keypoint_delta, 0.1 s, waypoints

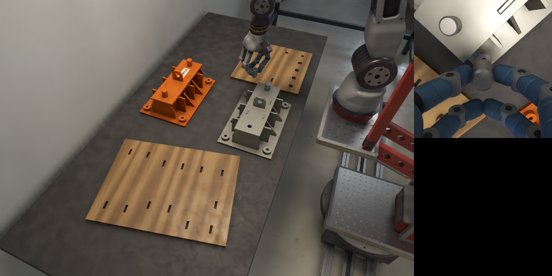R 169 679 941, 0 100 1, -92 0 -40, 16, tips 19 -16 146, 18 16 146, -18 6 143, -18 -6 143. Base. Camera 840, 0 75 66, 100 0 0

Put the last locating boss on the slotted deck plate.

R484479396486501492512500505t500512495i500484493m500494496r500507496 B500500500
